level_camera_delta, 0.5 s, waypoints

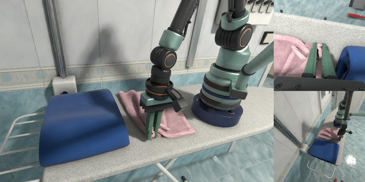R 61 337 361, -3 100 -2, -92 -3 -39, 9. Camera 1244, 2 47 88, 100 -5 0

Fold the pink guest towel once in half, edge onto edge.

R466461503492506514499
